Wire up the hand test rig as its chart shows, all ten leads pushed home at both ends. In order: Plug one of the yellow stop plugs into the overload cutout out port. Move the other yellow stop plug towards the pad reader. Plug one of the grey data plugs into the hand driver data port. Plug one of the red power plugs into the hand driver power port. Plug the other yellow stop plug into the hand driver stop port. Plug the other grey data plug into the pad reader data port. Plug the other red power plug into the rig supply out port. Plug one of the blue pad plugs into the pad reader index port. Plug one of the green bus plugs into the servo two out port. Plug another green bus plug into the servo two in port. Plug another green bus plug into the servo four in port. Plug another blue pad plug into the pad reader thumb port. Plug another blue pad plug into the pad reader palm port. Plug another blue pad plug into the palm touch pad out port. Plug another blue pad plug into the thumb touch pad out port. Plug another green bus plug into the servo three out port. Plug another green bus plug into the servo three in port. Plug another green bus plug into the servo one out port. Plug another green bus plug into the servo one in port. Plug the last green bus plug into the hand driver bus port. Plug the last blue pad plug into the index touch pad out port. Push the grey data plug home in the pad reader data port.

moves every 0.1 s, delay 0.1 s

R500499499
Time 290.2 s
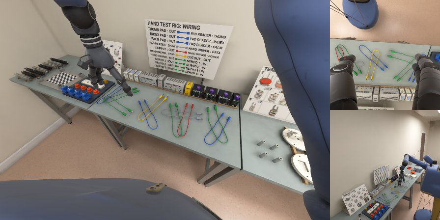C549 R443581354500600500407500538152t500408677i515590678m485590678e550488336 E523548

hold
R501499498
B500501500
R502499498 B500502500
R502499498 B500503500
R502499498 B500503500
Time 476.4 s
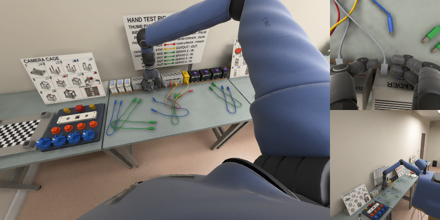C553 R479647414500600501404501473028t500474658i515524660m485525660e574518382 E488552

R504471494t500497500i500504500m500503500e507484495
R511468489t500494500i500506500m500506500
R517468486t500497500i500503500m500503500
R522473487499503500500t500492502i500508502m500508502
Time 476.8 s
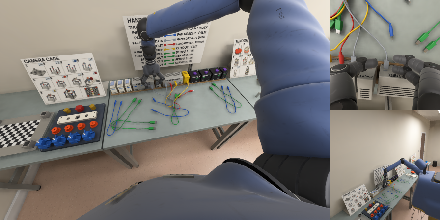C553 R484633410500600501404500473037t500470658i515529660m485529660e582510379 E488552

R522478490499505500500
R514488494m500505501e513493495
R504495497500501499500t500498500
hold
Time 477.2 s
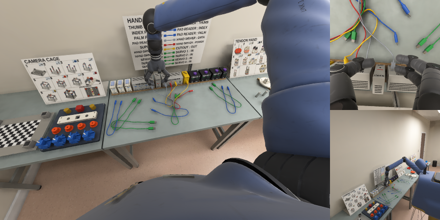C553 R490628408500600501403500477048t500464660i515535662m485535662e588506376 E488552

hold
hold
R500499499
R500499499
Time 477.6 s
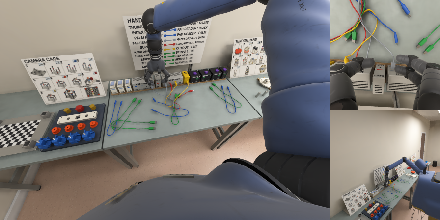C553 R490628407500600501403501477049t500463660i515535662m485535661e588506376 E488552

R500499499
hold
hold
R512498498500507500500t500498503i500503504m500503504
R525497497500513500500t500497504i500504506m500504506
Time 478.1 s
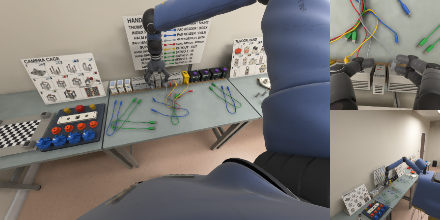C553 R491628407501600501402501479049t500463660i515535662m485535662e588506376 E488552

R532497497500515500500t500496507i500505507m500505507
R532498498500516500500t500498504i500502504
R531499498500516500500t500495508i500504506m500504506e529505492
R530499497500516500500t500496504i500502503m500501503
